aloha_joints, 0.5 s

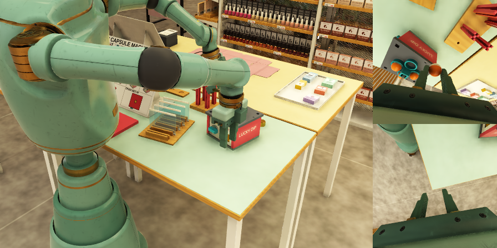R joints 99 24 -114 85 -106 81 -108, 507 -130 223, 0 0 -100, 61 80 0, 37. L joints 85 63 -106 99 88 -58 42, 501 343 173, 32 -10 -94, 30 96 0, 30. Torso joints 416. Base. Camera 437 -1048 831, -5 85 -52, 100 5 0
[1.487, 1.095, -1.847, 1.732, 1.529, -1.009, 0.733, 0.27, 1.733, 0.418, -1.994, 1.477, -1.849, 1.420, -1.880, 0.33, 0.416, 0.000, 0.000, 0.000]

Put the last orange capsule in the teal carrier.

[1.455, 0.887, -1.803, 1.574, 1.744, -0.997, 0.174, 0.22, 1.735, 0.419, -1.994, 1.480, -1.849, 1.421, -1.879, 0.33, 0.415, 0.000, 0.000, 0.000]
